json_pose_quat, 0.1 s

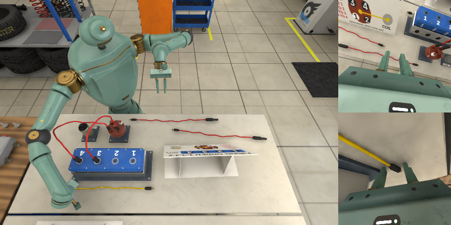R 423 -585 16, -48 -13 -87, 26 -97 0, 45. L 454 90 280, 47 -42 -78, -67 -75 0, 27. Base. Camera 882 -288 957, -37 38 -84, 71 70 1
{"right": {"position": [0.423, -0.585, 0.016], "rotation": [0.033, 0.958, 0.125, -0.257], "gripper": 0.045}, "left": {"position": [0.454, 0.090, 0.280], "rotation": [0.119, 0.881, -0.336, 0.310], "gripper": 0.027}, "base": [0.000, 0.000, 0.000]}

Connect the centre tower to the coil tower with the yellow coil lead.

{"right": {"position": [0.423, -0.584, 0.015], "gripper": 0.005}}
